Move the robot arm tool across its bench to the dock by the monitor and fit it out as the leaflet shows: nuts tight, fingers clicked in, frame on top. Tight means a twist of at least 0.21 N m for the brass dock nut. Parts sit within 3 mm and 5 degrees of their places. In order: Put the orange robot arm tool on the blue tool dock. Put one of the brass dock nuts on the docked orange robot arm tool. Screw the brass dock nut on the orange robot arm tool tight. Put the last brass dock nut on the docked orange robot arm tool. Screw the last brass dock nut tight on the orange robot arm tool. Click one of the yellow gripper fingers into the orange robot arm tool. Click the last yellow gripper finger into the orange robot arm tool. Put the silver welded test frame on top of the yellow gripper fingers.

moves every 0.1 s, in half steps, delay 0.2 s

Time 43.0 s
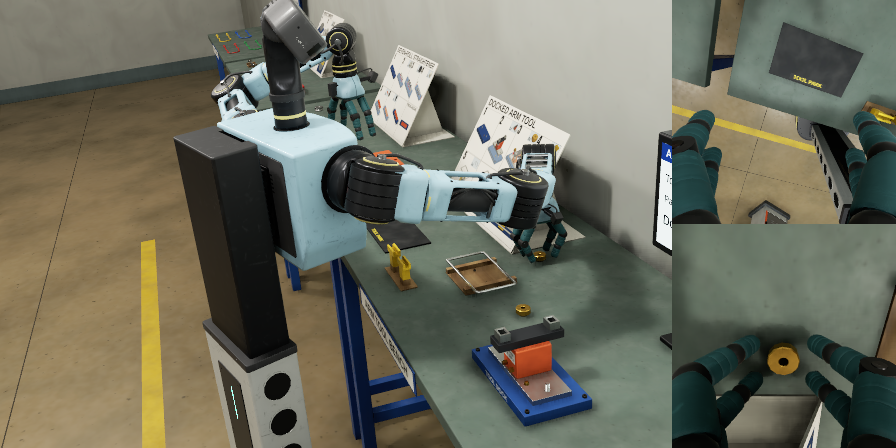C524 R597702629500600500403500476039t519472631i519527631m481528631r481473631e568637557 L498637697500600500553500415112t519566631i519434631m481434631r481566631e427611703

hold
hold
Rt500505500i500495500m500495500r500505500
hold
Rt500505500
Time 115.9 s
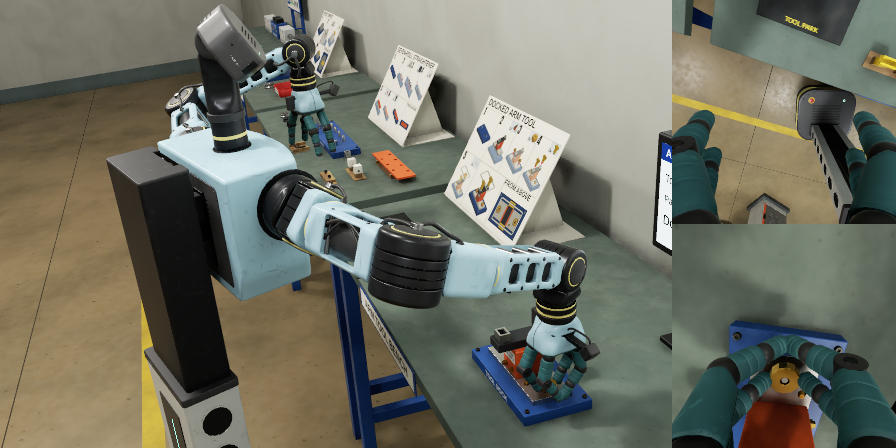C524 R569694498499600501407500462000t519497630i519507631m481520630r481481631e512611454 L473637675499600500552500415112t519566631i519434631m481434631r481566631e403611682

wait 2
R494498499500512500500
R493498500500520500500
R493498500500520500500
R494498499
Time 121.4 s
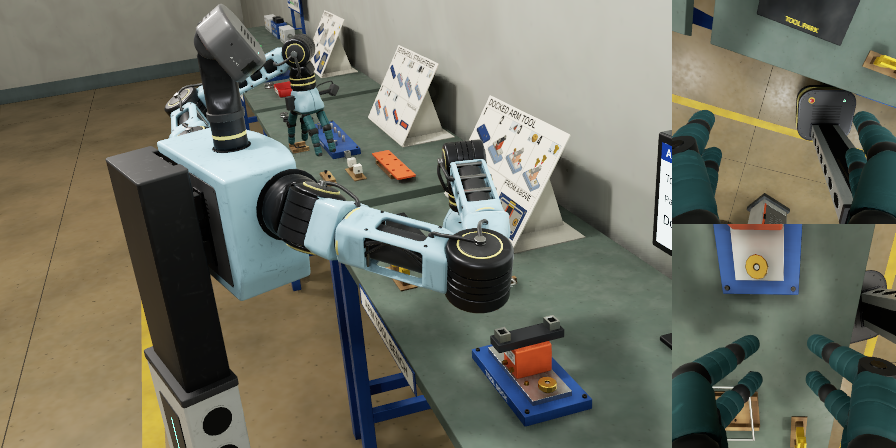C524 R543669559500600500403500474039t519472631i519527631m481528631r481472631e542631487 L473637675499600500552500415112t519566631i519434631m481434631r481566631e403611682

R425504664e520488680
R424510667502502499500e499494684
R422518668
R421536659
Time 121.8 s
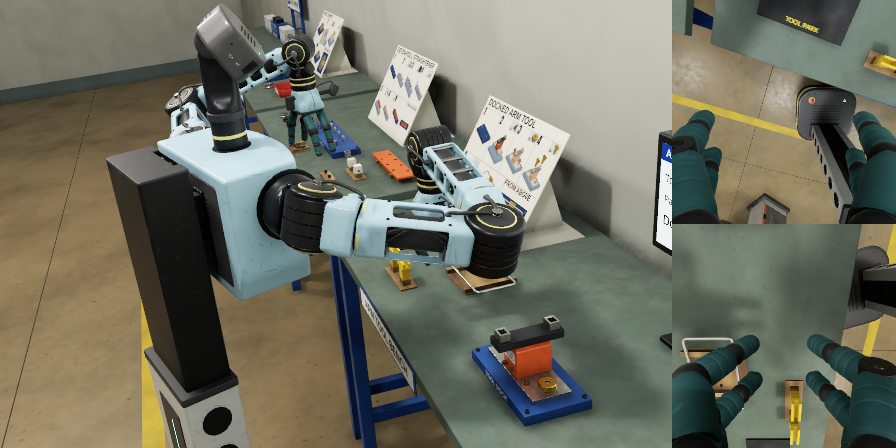C524 R530670590500600499403500475039t519472631i519527631m481528631r481472631e548630516 L473637675499600500552500415112t519566631i519434631m481434631r481566631e403611682

R428554641
R447564600503500501500
R470564557
R489546524
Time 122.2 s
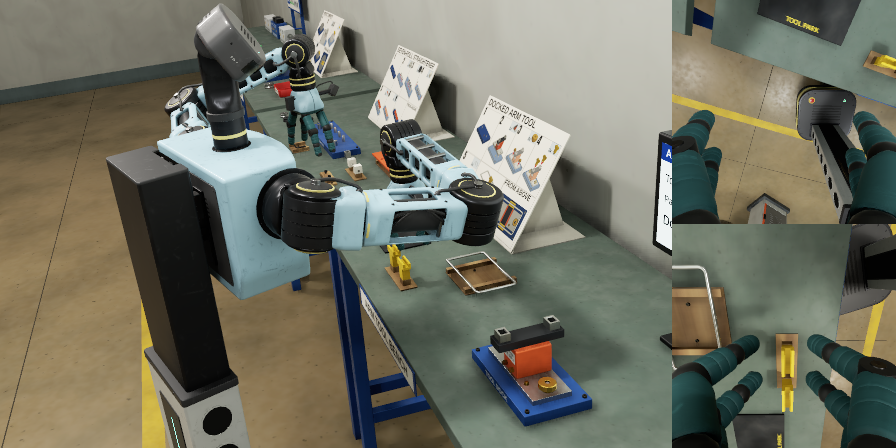C524 R520677614500600498403500476039t519472631i519527631m481528631r481472631e542632541 L473637675499600500552500415112t519566631i519434631m481434631r481566631e403611682

hold
hold
hold
hold
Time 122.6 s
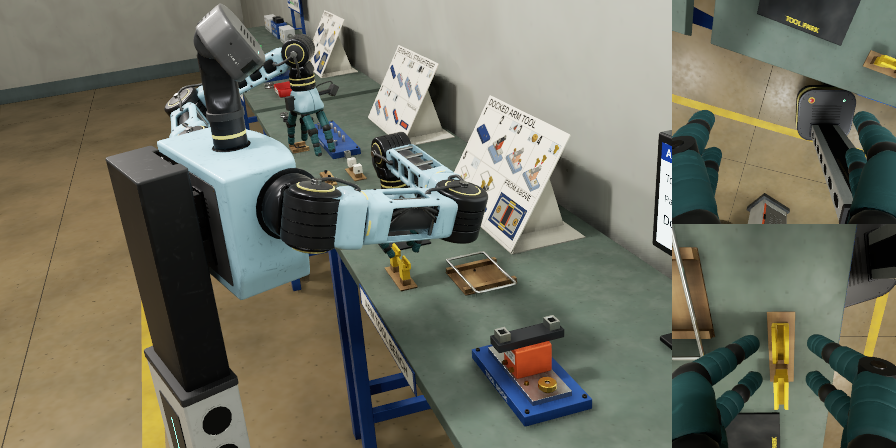C524 R518683617500600499403500476039t519472631i519527631m481528631r481472631e540634544 L473637675499600500552500415112t519566631i519434631m481434631r481566631e403611682

hold
hold
hold
R501500494
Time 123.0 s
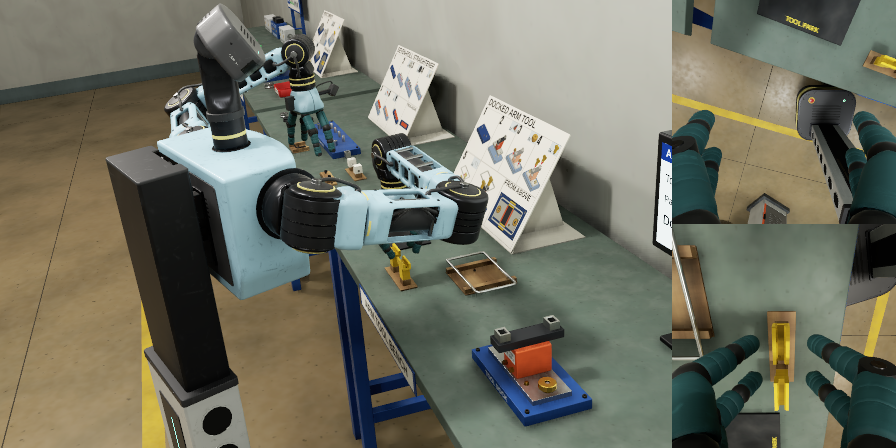C524 R518683617500600500403500476039t519472631i519527631m481528631r481472631e540634543 L473637675500600500552500415112t519566631i519434631m481434631r481566631e403611682

R503500493
hold
hold
hold
R502516496
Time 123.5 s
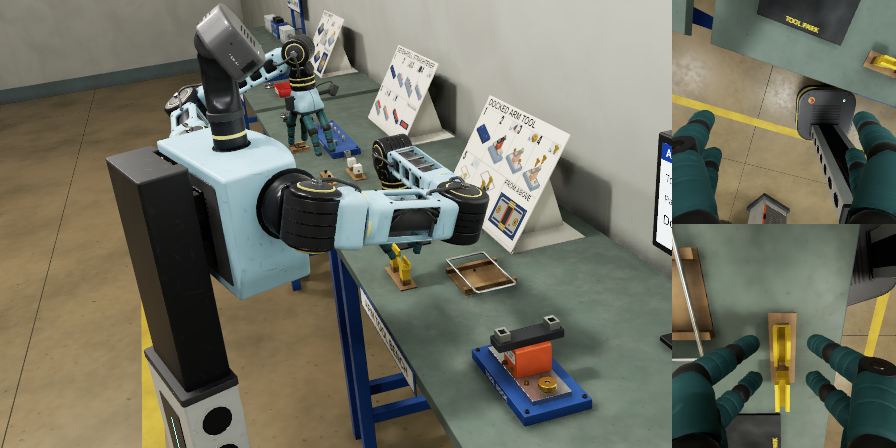C524 R519683617500600500403500476039t519472631i519527631m481528631r481472631e540634543 L473637675500600500552500415112t519566631i519434631m481434631r481566631e403611682

R502534496502502499500
R505546497
R503546498
R501532497
hold
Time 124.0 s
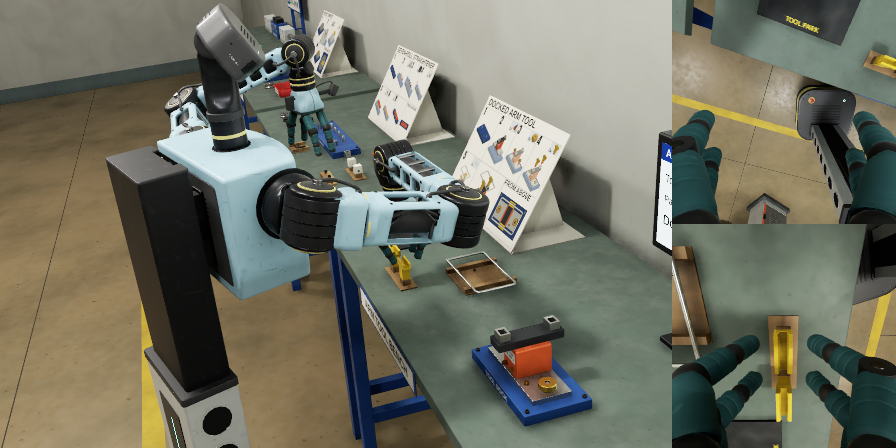C524 R519689617500600500403500477039t519472631i519527631m481528631r481472631e540637542 L473637675500600500552500415112t519566631i519434631m481434631r481566631e403611682

hold
hold
hold
Rt500505500i500494500m500495500r500505500
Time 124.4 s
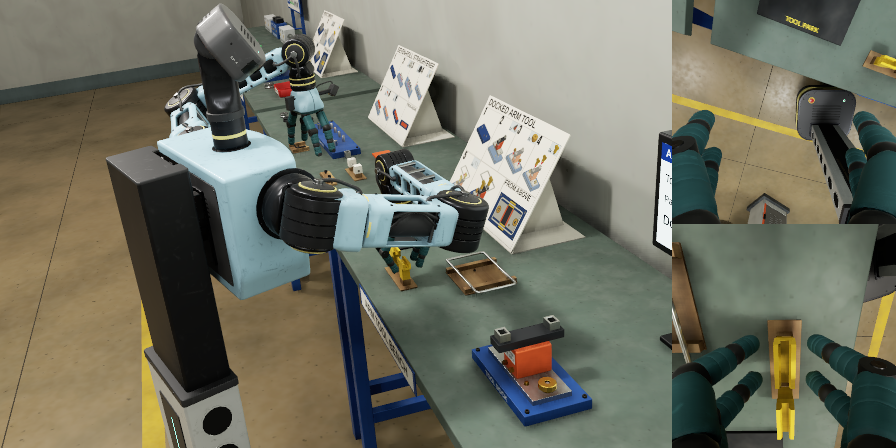C524 R519691617500600500403500476039t519472631i519527631m481528631r481472631e540638542 L473637675500600500552500415112t519566631i519434631m481434631r481566631e403611682

hold
Rt500505500m500495500r500505500
Rt500505500i500494500m500495500r500505500
Rt500505500i500494500m500495500r500505500
Rt500505500i500494500m500495500r500505500
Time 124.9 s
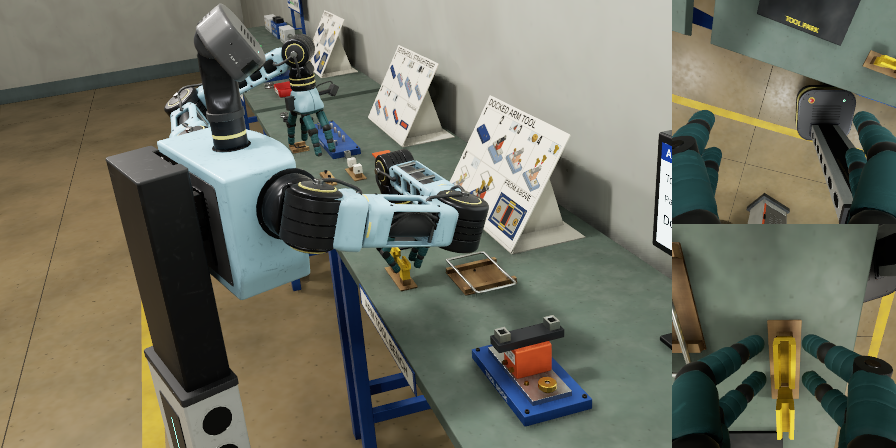C524 R519691617500600500403500476029t519477631i519522631m481523631r481477631e540638542 L473637675500600500552500415112t519566631i519434631m481434631r481566631e403611682

Rt500505500i500494500m500495500r500505500
Rt500505500i500494500m500495500r500505500
Rt500505500i500494500m500495500r500505500
Rt500499500i500499500m500495500r500505500
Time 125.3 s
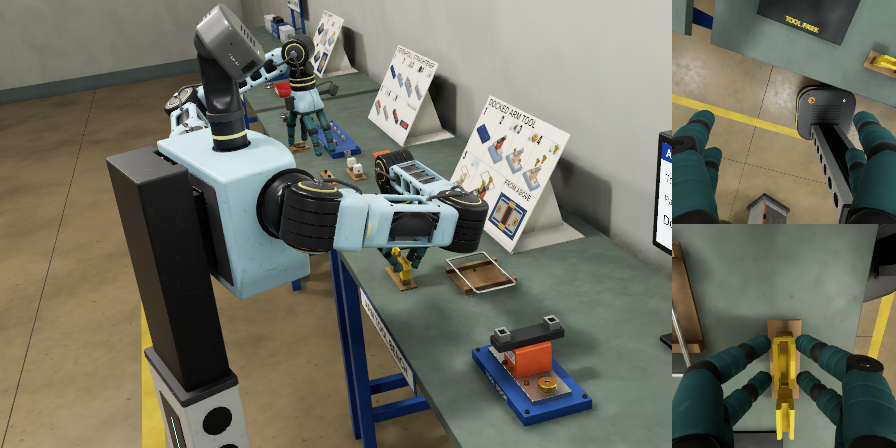C524 R519691617500600500403500476016t519483631i519515632m481517631r481483631e540638542 L473637675500600500552500415112t519566631i519434631m481434631r481566631e403611682

R501500497t500501500i500497499m500499500r500501500
Rt500511495i500481491m500484493r500516493
Rt500522490i500468482m500471484r500529484
Rt500528485i500460473m500462475r500538475
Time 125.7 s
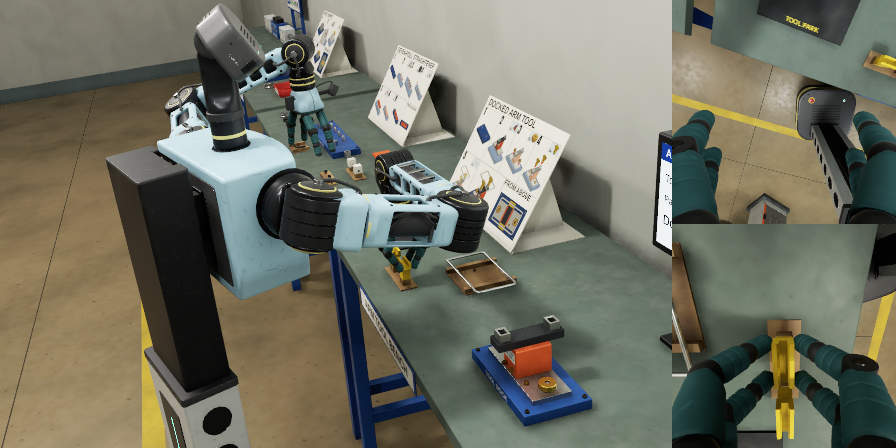C524 R519691617500600500403500476014t519484631i519514632m481515631r481485631e540638542 L473637675500600500552500415112t519566631i519434631m481434631r481566631e403611682

R500486496
R498462497t500525486m500464476
R509432480
R526404452
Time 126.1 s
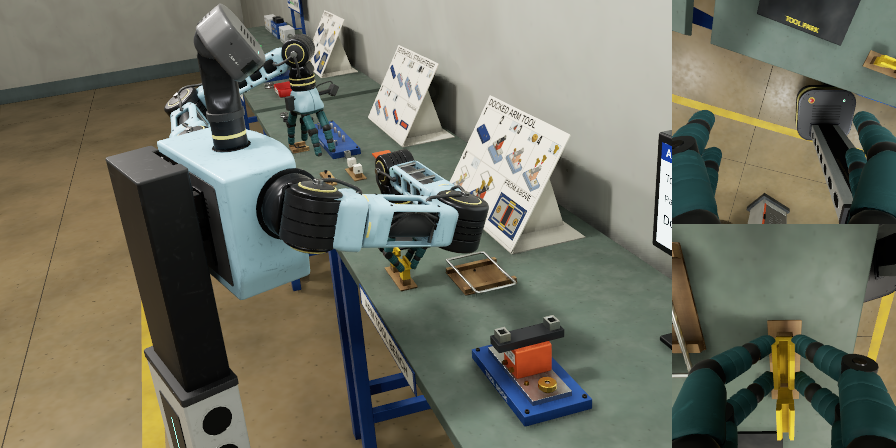C524 R519691617500600500403500477011t519486630i519513631m481514631r481486631e540637542 L473637675500600500552500415112t519566631i519434631m481434631r481566631e403611682

R551396416
R573404380
R587424354
R596444339
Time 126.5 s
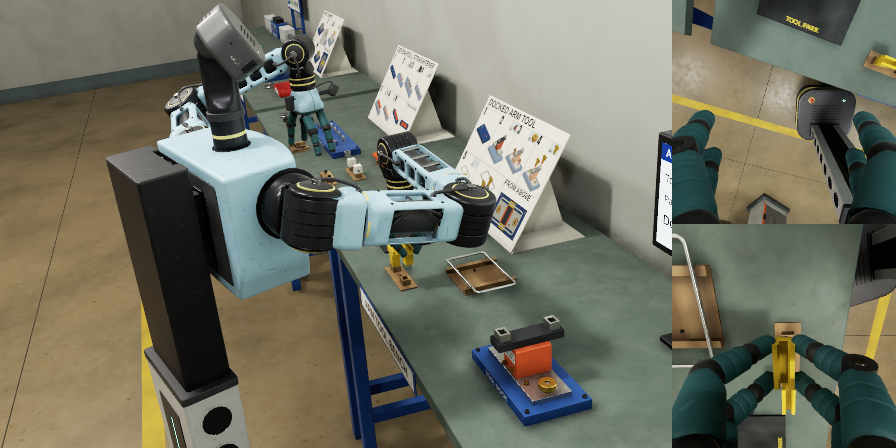C524 R524676609500600501403501476011t519486630i519513631m481514631r481486631e545631532 L473637675500600500552500415112t519566631i519434631m481434631r481566631e403611682

R600456337
R599460339
R599460342
R600460341
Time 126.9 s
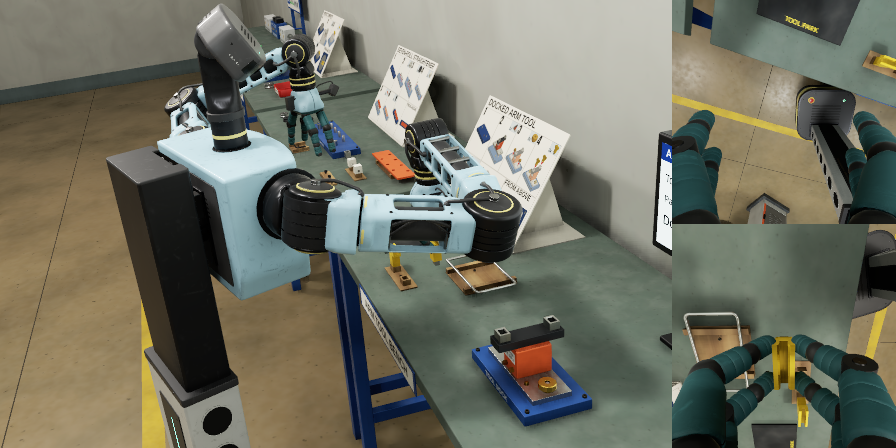C524 R540666581500600502403501477011t519486630i519513631m481514631r481486631e547627505 L473637675500600500552500415112t519566631i519434631m481434631r481566631e403611682

R603460337
R603460337
R599460339
R596462342
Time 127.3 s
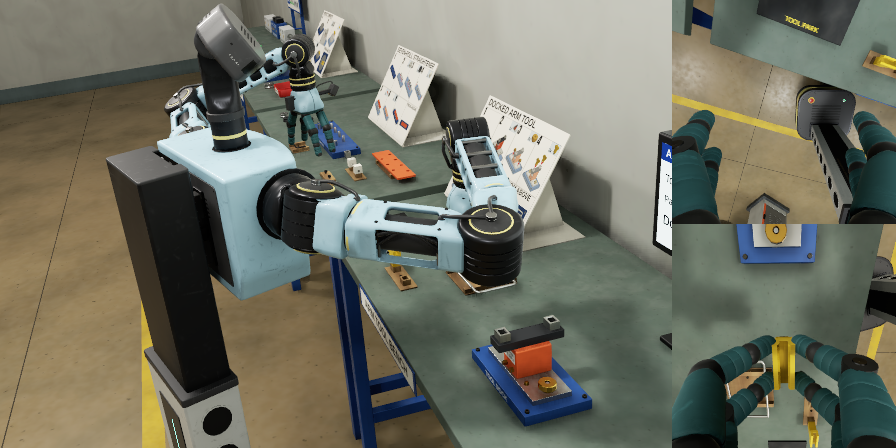C524 R554661559500600502403500476011t519486630i519513631m481514631r481486631e540622481 L473637675500600500552500415112t519566631i519434631m481434631r481566631e403611682

R590474348
R586496355
R568520380
R545542419
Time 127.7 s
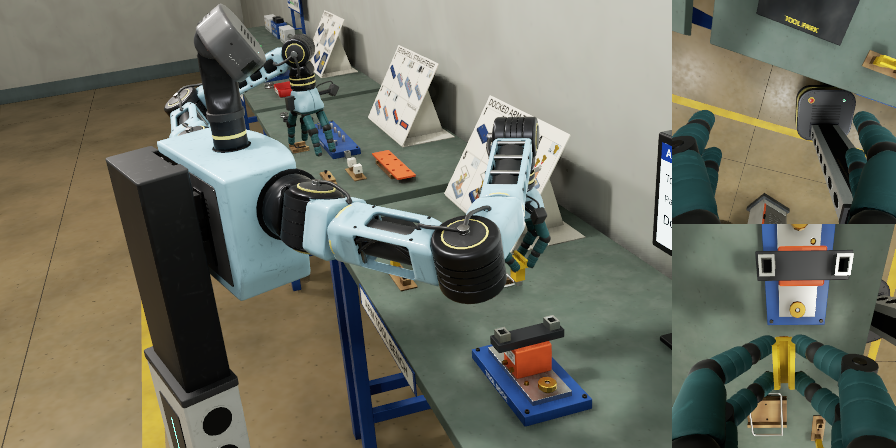C524 R568656534500600501403500476011t519486630i519513631m481514631r481486631e529618467 L473637675500600500552500415112t519566631i519434631m481434631r481566631e403611682

R523542457
R507530481
hold
hold
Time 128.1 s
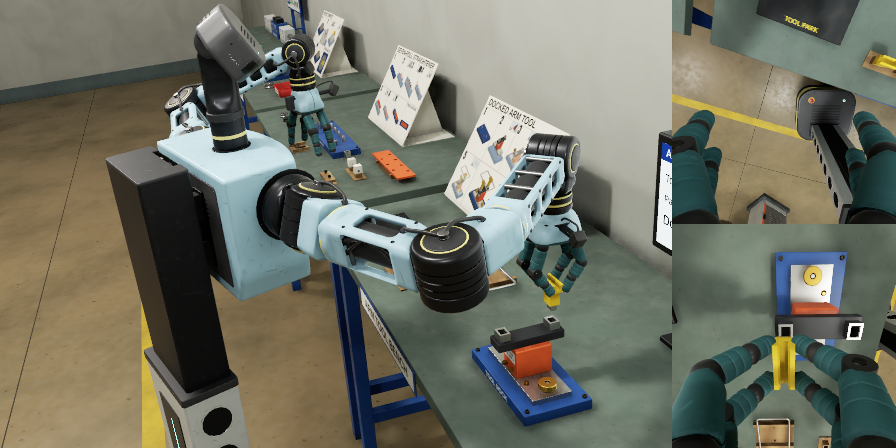C524 R576662520500600501403500476011t519486630i519513631m481514631r481486631e525618462 L473637675499600500552500415112t519566631i519434631m481434631r481566631e403611682

R497500499
hold
hold
hold
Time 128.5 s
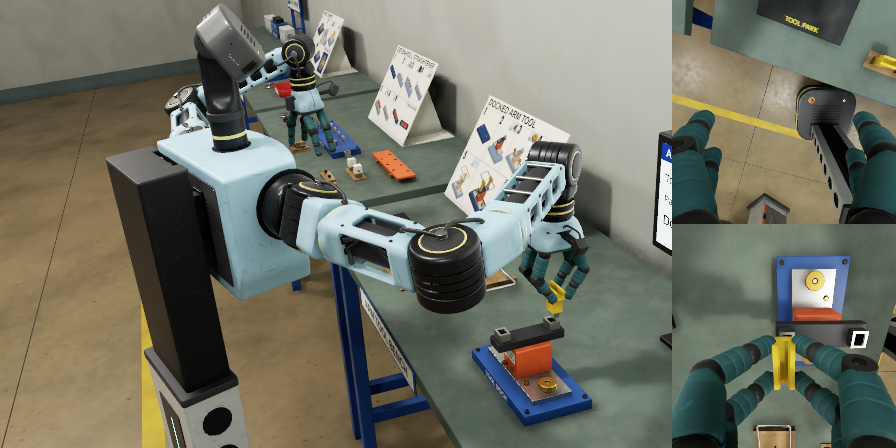C524 R576662520500600501403500476011t519486630i519513631m481514631r481486631e525617462 L473637675499600500552500415112t519566631i519434631m481434631r481566631e403611682

hold
R497498502
hold
Rt500524487i500461473m500464475
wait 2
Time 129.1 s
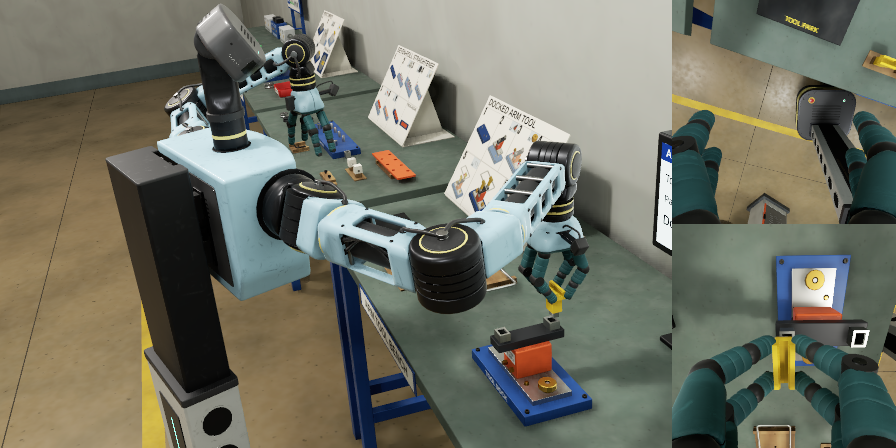C524 R575662521500600501403500476011t519486630i519513631m481514630r481486631e525618462 L473637675499600500552500415112t519566631i519434631m481434631r481566631e403611682

R494500499
R490502499501498502500
R487506499
R489510498
R492512498
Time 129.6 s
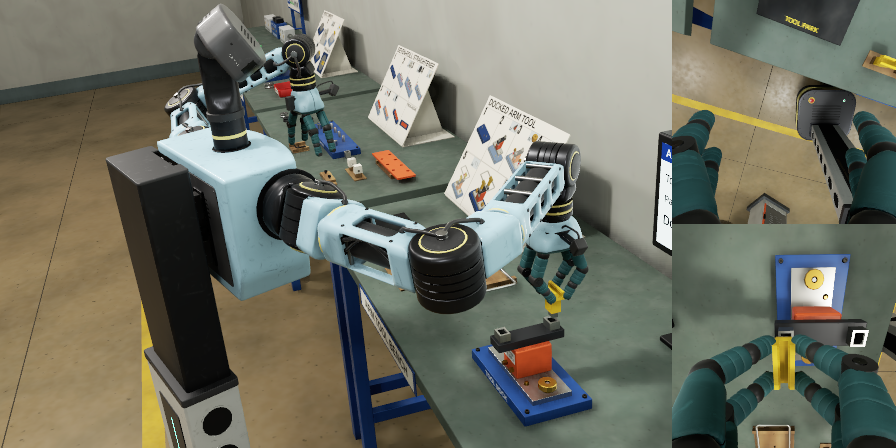C524 R574663521499600501403500476011t519486630i519513631m481514630r481486631e525617462 L473637675499600500552500415112t519566631i519434631m481434631r481566631e403611682

R496512500
R496512500
R496512500
R496514500
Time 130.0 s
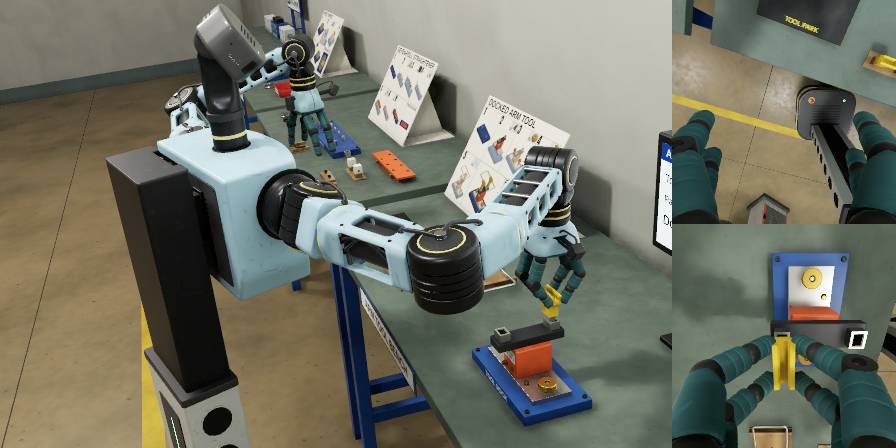C524 R574665521500600501403500476011t519486630i519513631m481514630r481486631e524617462 L473637675499600500552500415112t519566631i519434631m481434631r481566631e403611682

R496518500
R496522500
R500500500500500500500
R499488498500500500500
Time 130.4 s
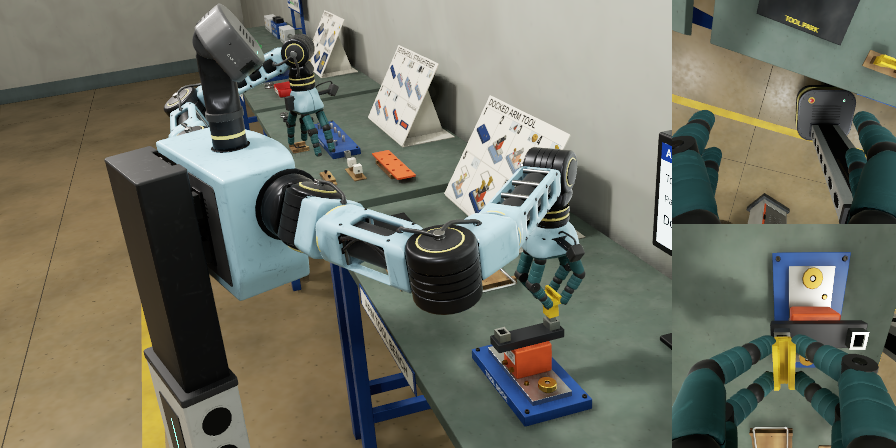C524 R574667521500600501403500476011t519486630i519513631m481514630r481486631e524618462 L473637675499600500552500415112t519566631i519434631m481434631r481566631e403611682

hold
hold
hold
hold
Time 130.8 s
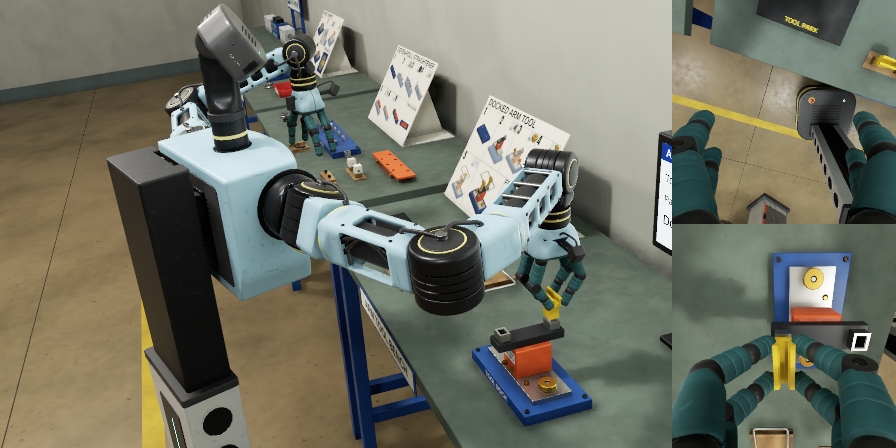C524 R574665521500600501403500476011t519486630i519514631m481514630r481486631e524617461 L473637675499600500552500415112t519566631i519434631m481434631r481566631e403611682

R496492500
R494486499
R494484499501500502500
hold
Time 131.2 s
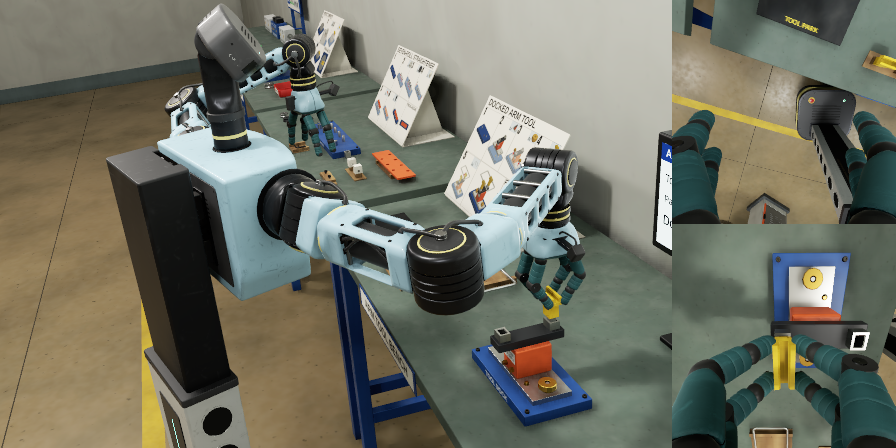C524 R574664521500600501403500476011t519486630i519514631m481514630r481486631e524617461 L473637675499600500552500415112t519566631i519434631m481434631r481566631e403611682

hold
hold
hold
R500498500498502501500
